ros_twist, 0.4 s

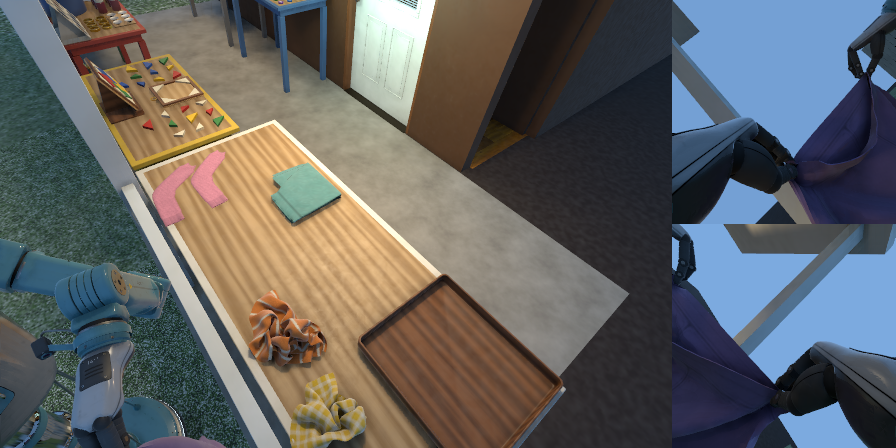R 551 -162 1432, 61 22 -76, 72 27 65, 0, tips 14 39 125, 22 49 125, 3 48 126. L 548 167 1431, 53 -36 -77, -63 43 -64, 0, tips 17 -43 123, 21 -56 126, 5 -53 124. Base. Camera 790 240 1970, -28 57 -77, 88 48 4

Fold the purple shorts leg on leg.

right_twist: {linear: {x: 0.000, y: 0.000, z: 0.000}, angular: {x: 0.00, y: 0.00, z: 0.00}}
right_gripper: {position: 0.000}
right_thumb: {thumb_x: 0.000, thumb_y: 0.000, thumb_z: 0.000}
right_index: {index_x: 0.000, index_y: 0.000, index_z: 0.000}
right_middle: {middle_x: 0.000, middle_y: 0.000, middle_z: 0.000}
left_twist: {linear: {x: 0.000, y: 0.000, z: 0.000}, angular: {x: 0.00, y: 0.00, z: 0.00}}
left_gripper: {position: 0.000}
left_thumb: {thumb_x: 0.000, thumb_y: 0.000, thumb_z: 0.000}
left_index: {index_x: 0.000, index_y: 0.000, index_z: 0.000}
left_middle: {middle_x: 0.000, middle_y: 0.000, middle_z: 0.000}
cmd_vel: {linear: {x: -0.024, y: -0.125}, angular: {z: -0.475}}
